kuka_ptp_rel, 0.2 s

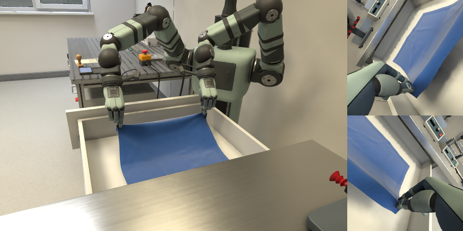R joints 137 -1 -21 76 -48 -25 -14, 614 -190 854, 0 0 -100, 79 61 0, 0, tips 12 36 105, 14 47 107, 6 37 53, -9 36 47. L joints 151 -6 64 113 71 -24 49, 410 22 855, -1 -1 -100, -84 -55 1, 0, tips 13 -37 105, 13 -49 107, 5 -38 53, -9 -36 47. Torso joints 508. Camera 1155 200 1221, -83 -32 -45, -38 92 4

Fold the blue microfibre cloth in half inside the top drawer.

R: PTP_REL {A1 5.46, A2 0.76, A3 -2.03, A4 3.79, A5 -2.13, A6 -2.42, A7 -0.93}
R: GRIP(0.2)
L: PTP_REL {A1 4.60, A2 -0.91, A3 3.82, A4 -1.96, A5 1.86, A6 -6.04, A7 -1.78}
